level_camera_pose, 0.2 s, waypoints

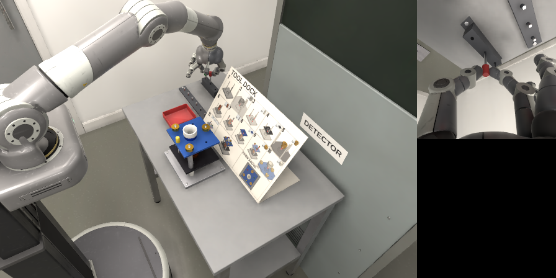R 2 859 1158, 1 95 32, -98 -4 17, 9, tips 0 -19 176, 30 94 177, 0 14 179, -30 94 177. Base. Camera 1792, 0 75 66, 100 1 0
R500715539501595532402496517009t500500500i500500500m500500500r500500500 B500500500

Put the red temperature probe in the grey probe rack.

R501718540501595532402496517000t500508497i500501500m500486494
